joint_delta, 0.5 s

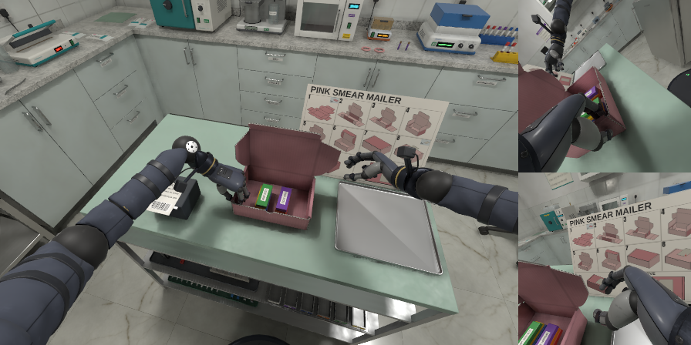R joints 63 69 -91 101 29 -11 114, 582 -265 1006, 26 72 -64, 94 -34 0, 36, tips 15 22 124, 24 72 126, 7 73 125, -10 40 66, -21 39 60. L joints 45 22 -47 69 86 -79 -77, 535 72 913, 0 -11 -99, 22 97 -11, 4, tips 15 -36 124, 23 -55 125, 6 -55 125, -10 -42 55, -22 -42 51. Torso joints 807. Base. Head 0 49. Camera 123 0 1516, 66 0 -75, 0 -100 0

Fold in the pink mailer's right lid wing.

R469461539528432431563501t500500500i500500500m500501500r500500500l501500499 L497489494469498501486496t503481493i499508497m500509496r500500500l501500500 B500500500 E500499
